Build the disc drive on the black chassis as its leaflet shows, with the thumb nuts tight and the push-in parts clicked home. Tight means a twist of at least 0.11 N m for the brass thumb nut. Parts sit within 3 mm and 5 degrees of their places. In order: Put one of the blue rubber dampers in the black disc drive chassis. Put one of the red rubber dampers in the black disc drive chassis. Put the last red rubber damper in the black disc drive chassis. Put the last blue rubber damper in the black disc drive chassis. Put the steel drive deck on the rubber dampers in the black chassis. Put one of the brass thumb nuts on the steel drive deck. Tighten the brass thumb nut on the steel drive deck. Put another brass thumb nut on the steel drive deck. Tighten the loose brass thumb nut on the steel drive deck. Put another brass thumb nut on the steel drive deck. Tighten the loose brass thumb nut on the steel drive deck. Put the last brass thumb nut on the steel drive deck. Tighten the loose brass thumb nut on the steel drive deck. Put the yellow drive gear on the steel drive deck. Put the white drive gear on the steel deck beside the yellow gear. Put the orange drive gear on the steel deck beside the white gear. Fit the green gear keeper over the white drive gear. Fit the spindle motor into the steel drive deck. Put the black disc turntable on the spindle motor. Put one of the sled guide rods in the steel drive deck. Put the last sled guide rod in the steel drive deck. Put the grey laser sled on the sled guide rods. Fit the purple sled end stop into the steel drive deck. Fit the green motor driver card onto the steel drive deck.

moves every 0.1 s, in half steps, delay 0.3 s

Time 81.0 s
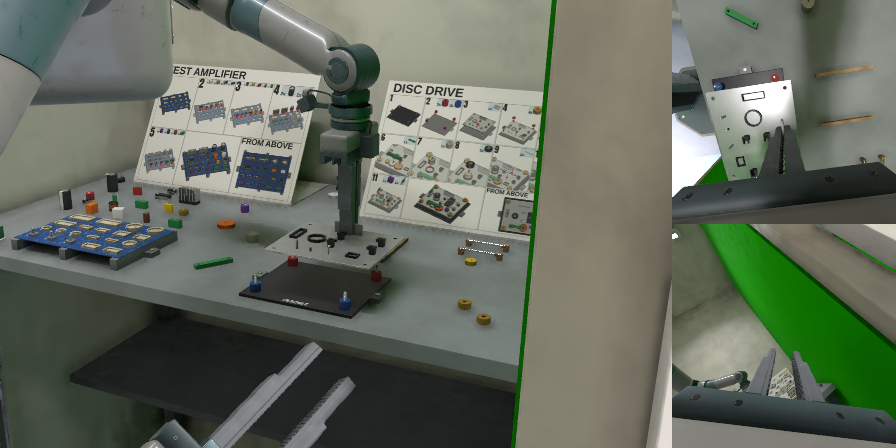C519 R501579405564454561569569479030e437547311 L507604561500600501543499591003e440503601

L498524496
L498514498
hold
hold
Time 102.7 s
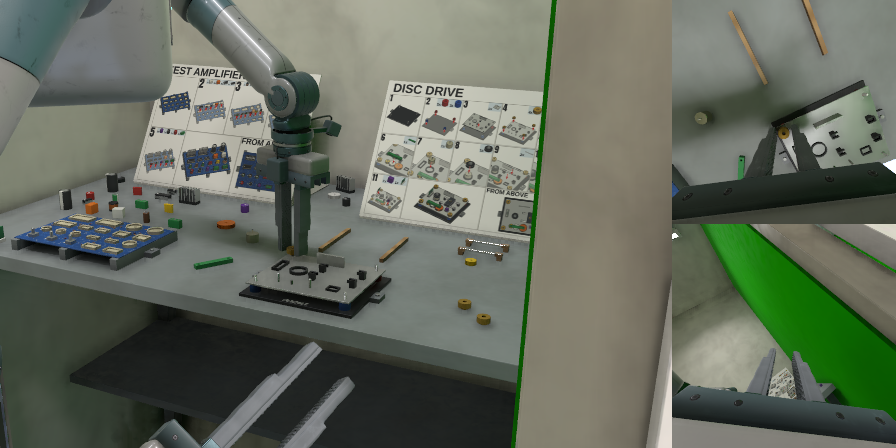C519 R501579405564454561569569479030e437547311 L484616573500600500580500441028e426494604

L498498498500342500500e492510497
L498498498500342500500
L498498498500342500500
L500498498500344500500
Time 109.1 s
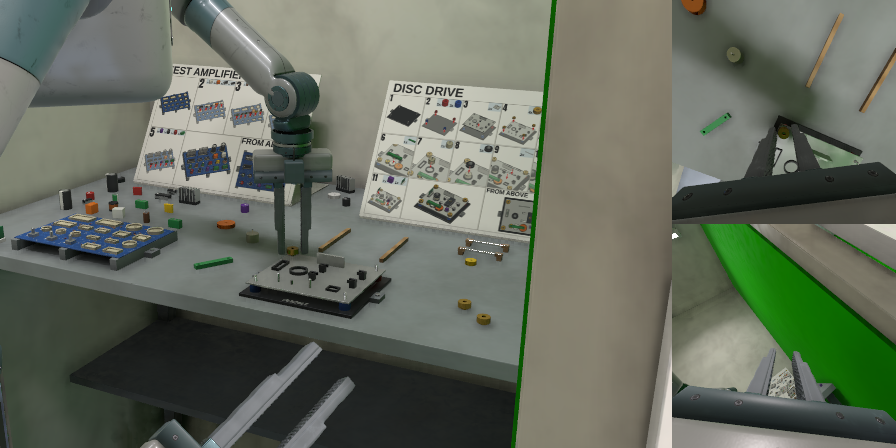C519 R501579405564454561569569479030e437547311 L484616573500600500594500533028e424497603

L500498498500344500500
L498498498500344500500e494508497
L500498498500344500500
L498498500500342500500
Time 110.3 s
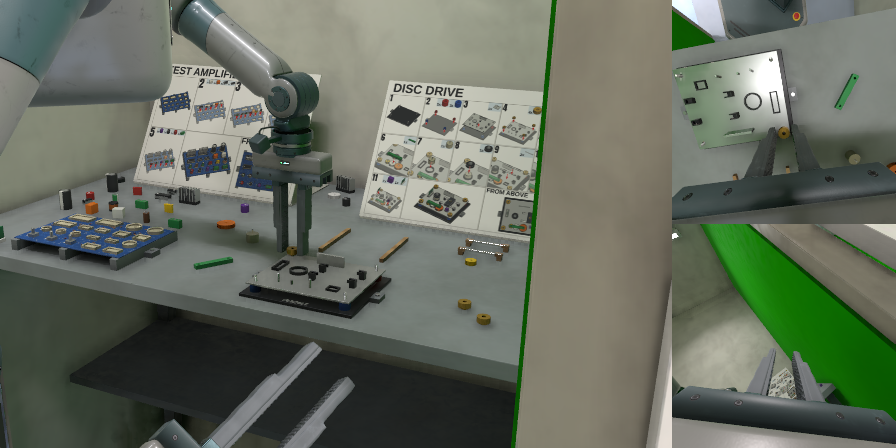C519 R501579405564454561569569479030e437547311 L484616573500600500403500524028e420501602

L500498498500370500472
L500498498500438500500
L500498498500516500500
L500498498500588500500
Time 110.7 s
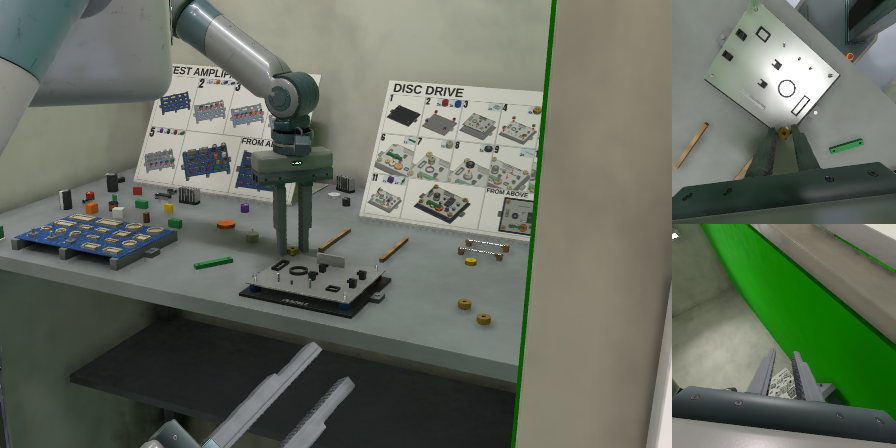C519 R501579405564454561569569479030e437547311 L484616573500600500411500454026e419502602

L498498500500628500500e508490503
L498498500500646500500
L500498500500654500500
L500498500500656500500
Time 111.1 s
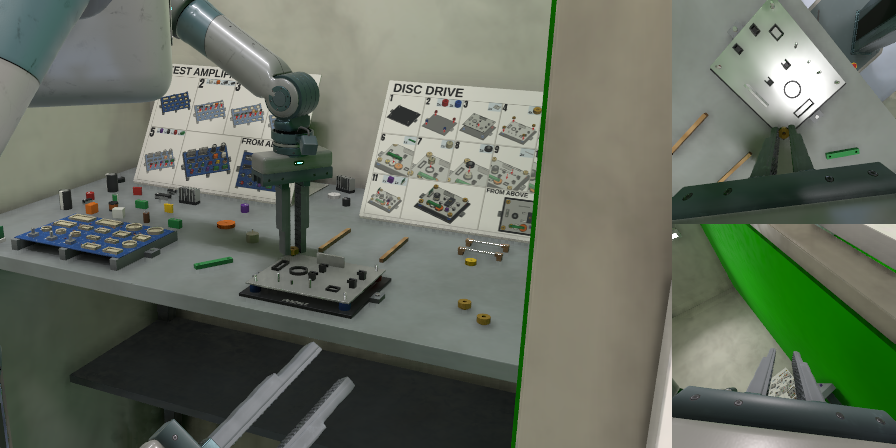C519 R501579405564454561569569479030e437547311 L484616573500600500409499459018e419503602

L500498500500656500500e510486505
L500498500500656500500
L500498500500656498500
L500498500500658498500
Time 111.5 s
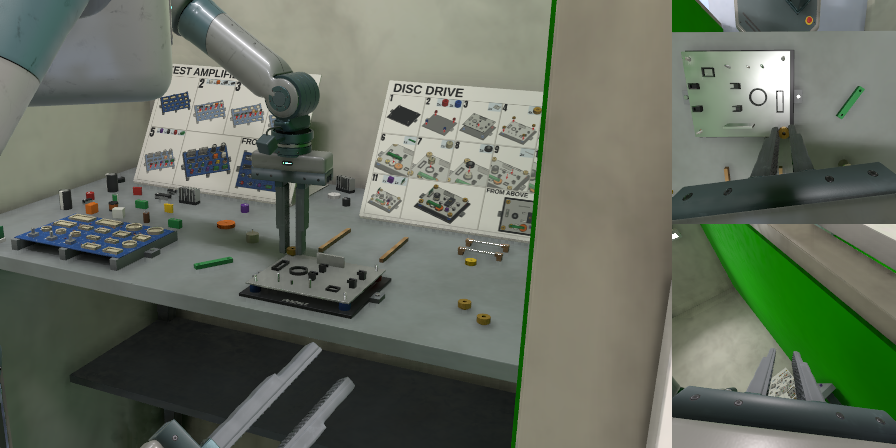C519 R501579405564454561569569479030e437547311 L484616573499600500408500539018e420501602

L500498500500658498500
L500498500500658500500
L500498500500656500500e512488503
L500498500500656500500
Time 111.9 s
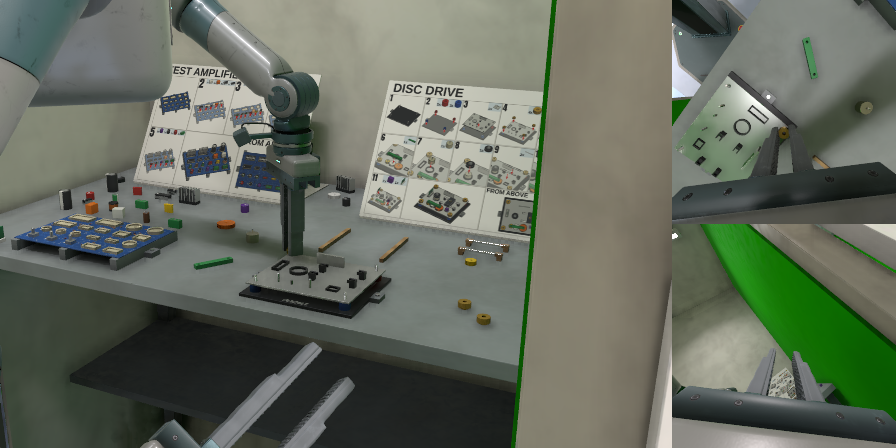C519 R501579405564454561569569479030e437547311 L484616573500600500479500598018e422499603

L500498500500656498500
L500498500500656498500
L500496500500658498500
L500496500500658500500e512488503
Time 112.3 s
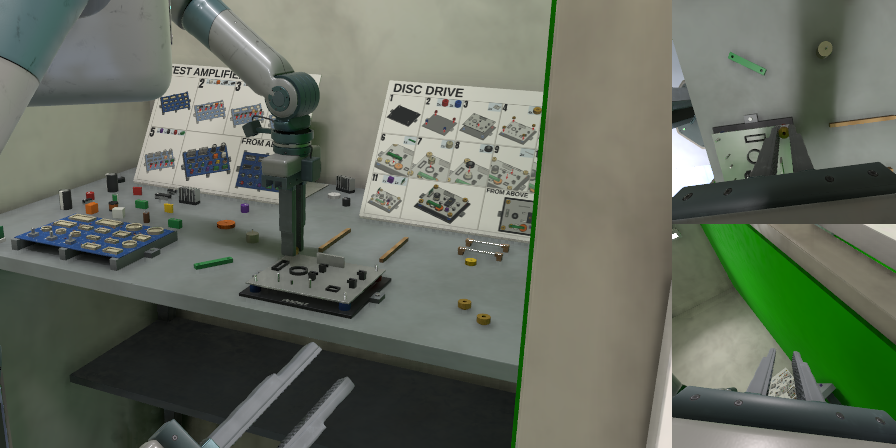C519 R501579405564454561569569479030e437547311 L484616573499600500551501586018e423498603

L500496500502658500500
L500496500502656500500
L500496498500656498500
L500496498500656498500e512484503
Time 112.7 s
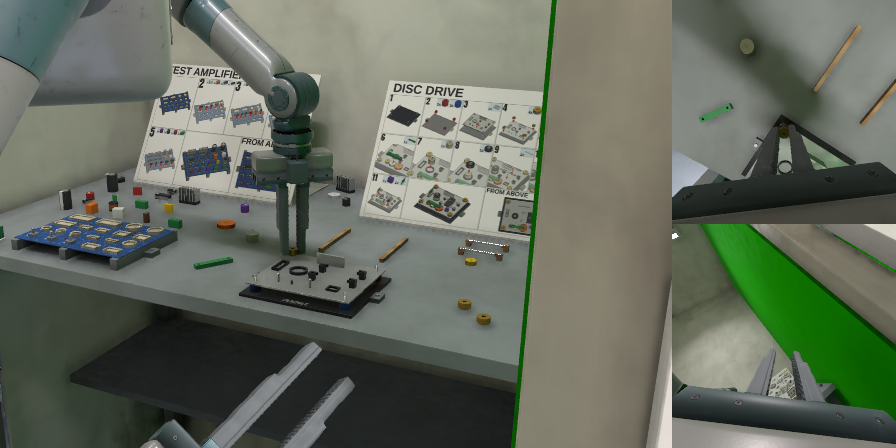C519 R501579405564454561569569479030e437547311 L484616573500600499598501518018e424497603

L500496498500658498500
L500496498500656500500
L500496500500650500500
L500496500500634500515
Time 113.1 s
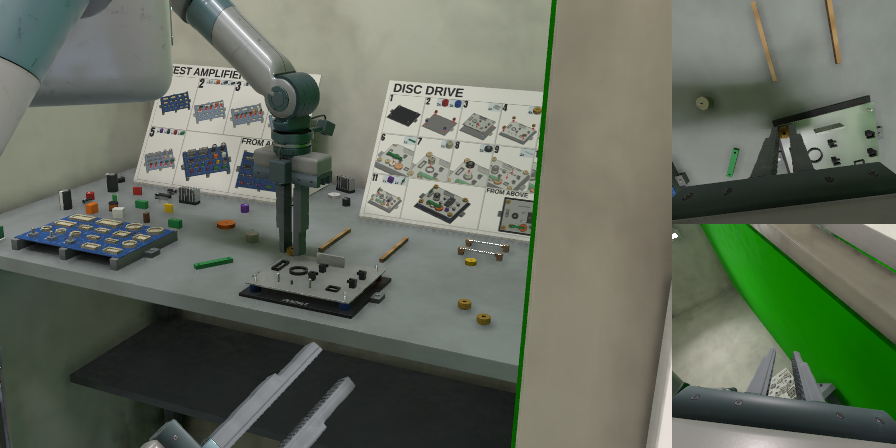C519 R501579405564454561569569479030e437547311 L484616573500600500579500438018e426495604

L500496500500570500510
L498496498500492500500
L496498498500418500500e496504500
L496500498500374500500
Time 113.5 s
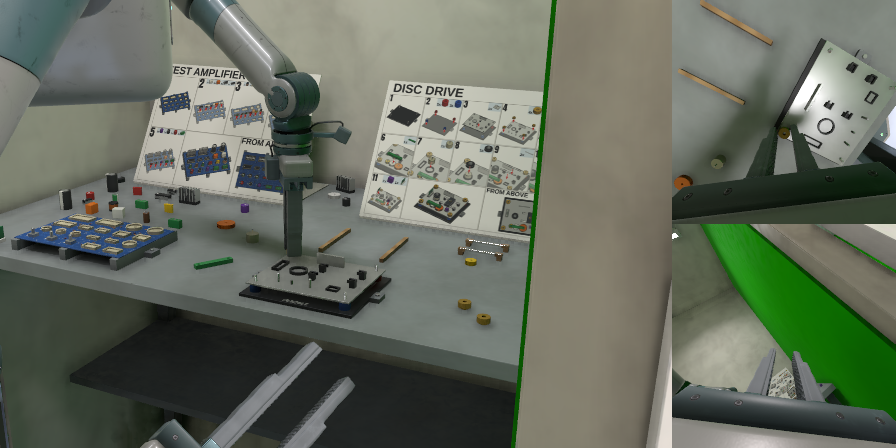C519 R501579405564454561569569479030e437547311 L484616574500600500512500401033e428493604

L498498498500354500500
L498498498500346500500
L498498498502344500500
L498498498502344500500
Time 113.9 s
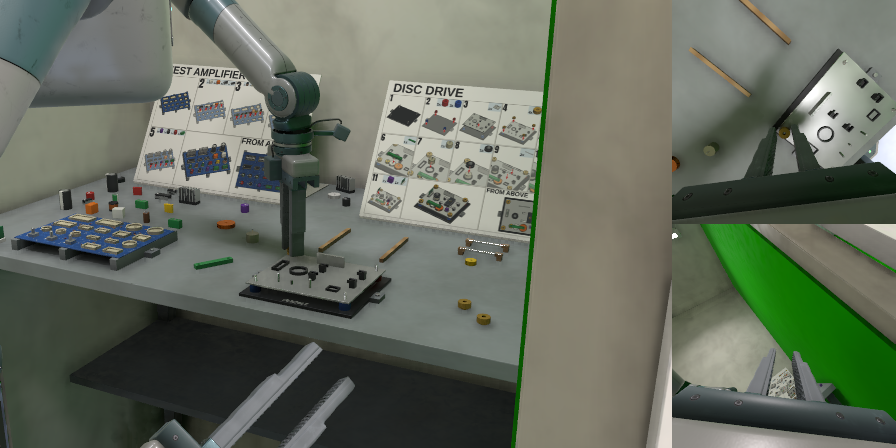C519 R501579405564454561569569479030e437547311 L484616573500600500548500412028e427493604

L500498498502344500500e494510497
L500498498500344500500
L498498498500344500500
L498498498500344500500
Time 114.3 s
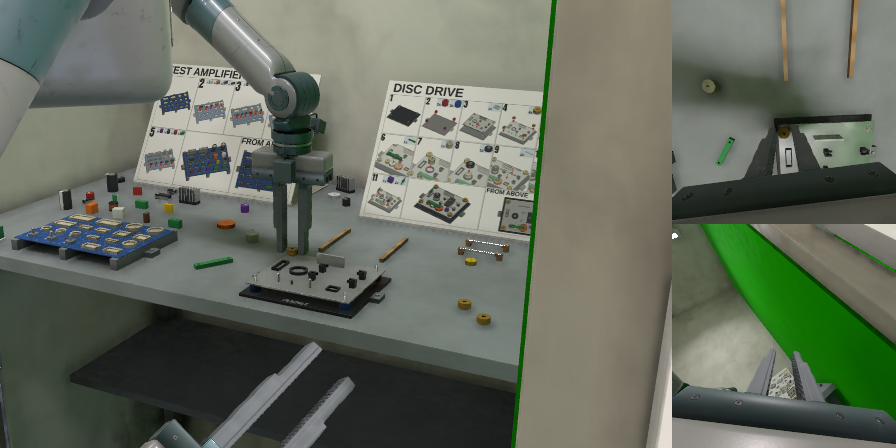C519 R501579405564454561569569479030e437547311 L484616573500600500599500487028e425496603

L498498498502342500500
L500498500502342500500e492506499
L498498498500342500500
L498498498500344500500
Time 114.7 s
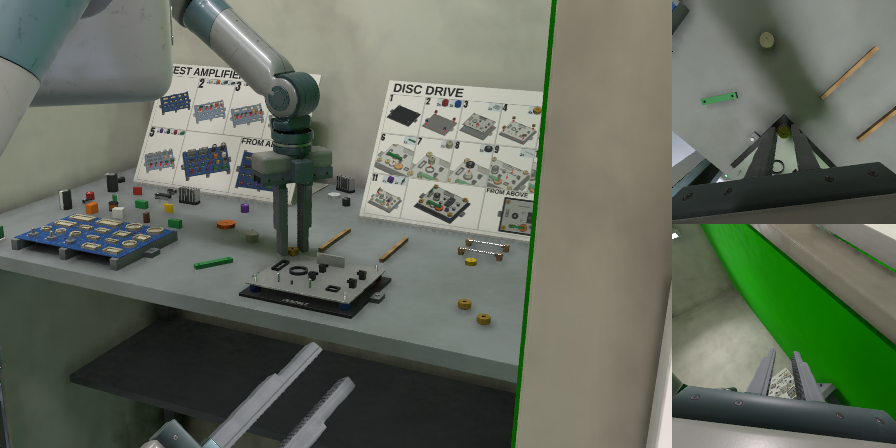C519 R501579405564454561569569479030e437547311 L484616573500600500575500566028e423497603

L498498498500344500500
L498498498500344500500
L498498500500344500500e492508497
L498498500500342500500
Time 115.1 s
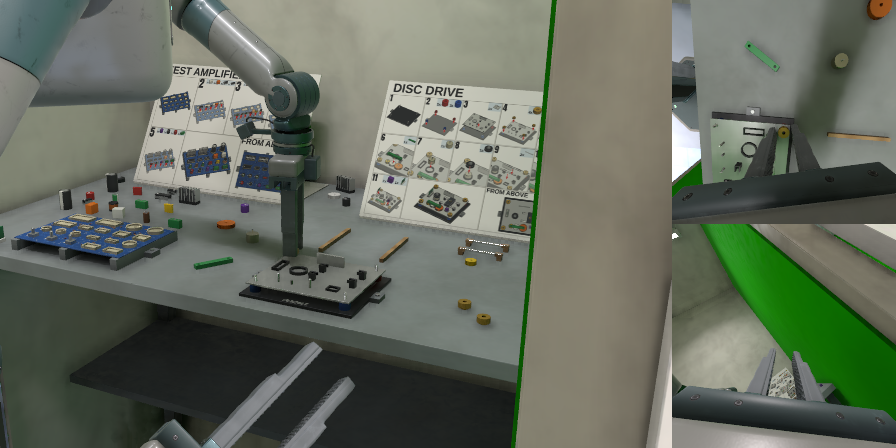C519 R501579405564454561569569479030e437547311 L484616573500600500500500600028e422499603

L500498498500342500500
L500498498502342500500
L500498498502344500500e494510497
L498498498502344500500
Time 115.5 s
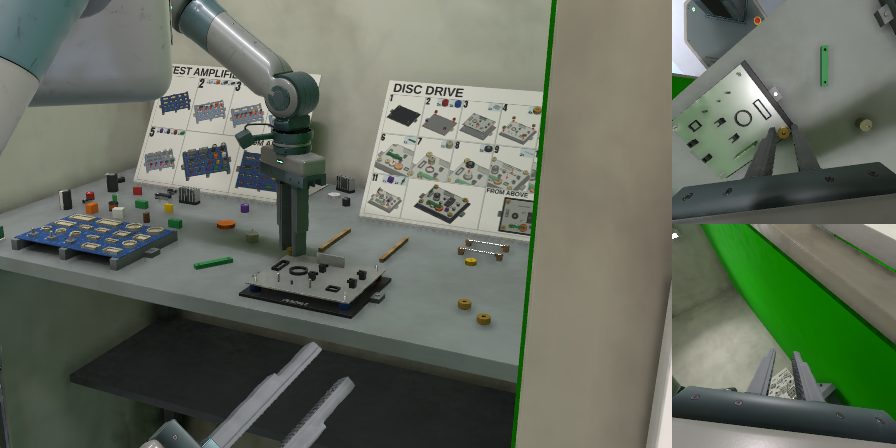C519 R501579405564454561569569479030e437547311 L484616573500600500432500573028e421500602

L498498498500344498500
L498498498500350498500
L498498500500362498500e494506497
L500498498500396500500
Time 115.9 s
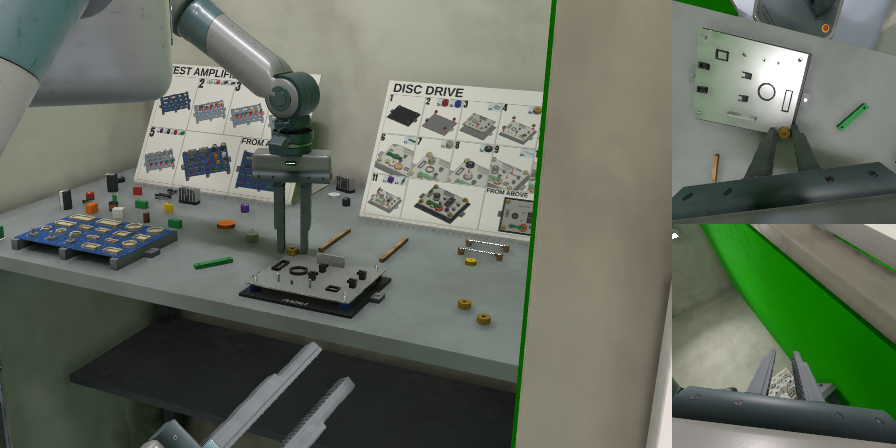C519 R501579405564454561569569479030e437547311 L484616573499600500400499497028e420502602

L500498498500438500500
L500498498500472500500
hold
hold
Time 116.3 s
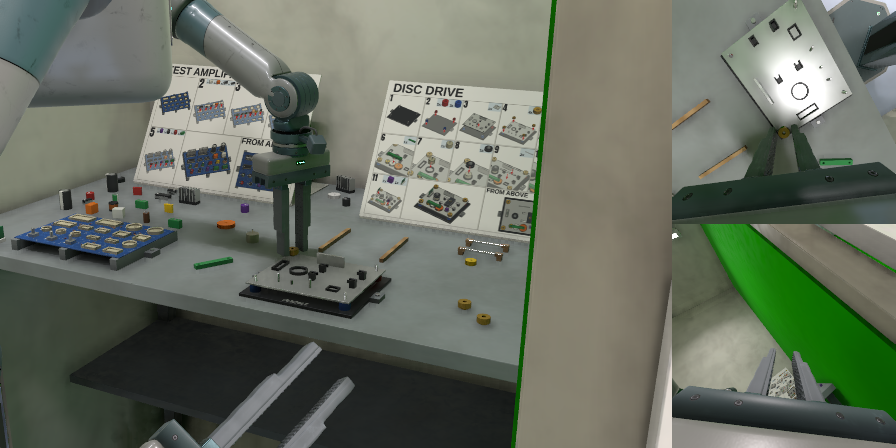C519 R501579405564454561569569479030e437547311 L484616573500600500428500430028e419503602

hold
L498498498500538500472
L498498498500576500500
L498498498500616500500
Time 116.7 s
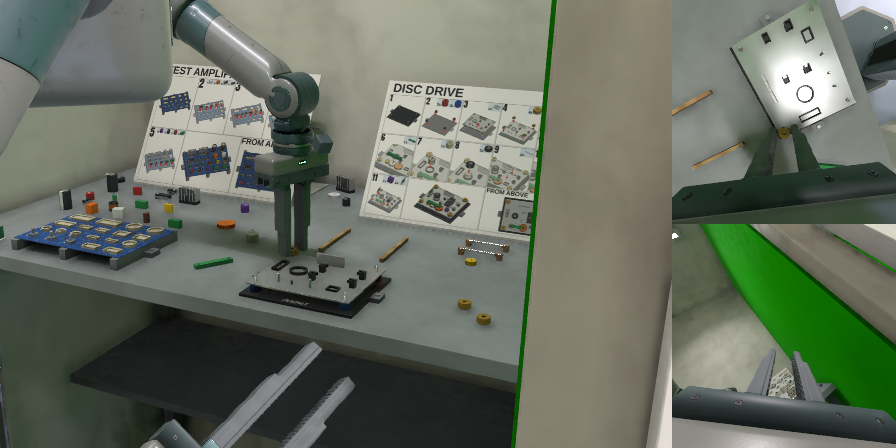C519 R501579405564454561569569479030e437547311 L484616573500600500431500428028e419503602

L500498498500638500500
L498498498500650500500e510490503
L500498500500654500500
L500498500500656500500
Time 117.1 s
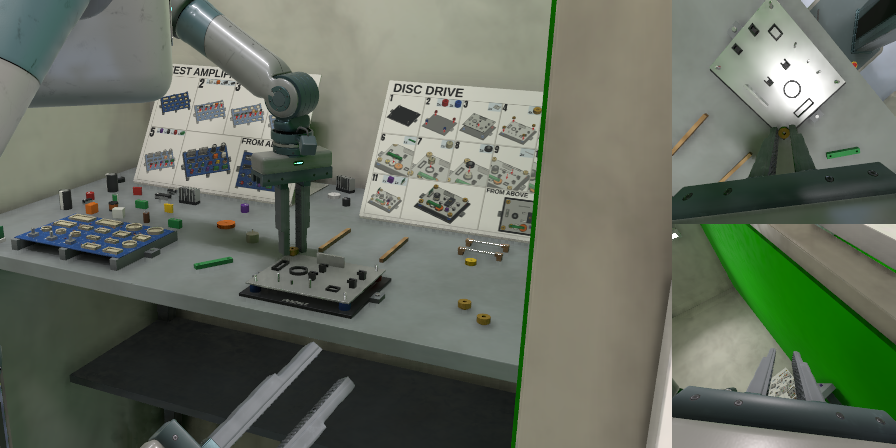C519 R501579405564454561569569479030e437547311 L484616573500600500408500460019e419502602

L500498500500656500500
L500498500500658500500e510490503
L500498500500658500500
L500498500500658500500
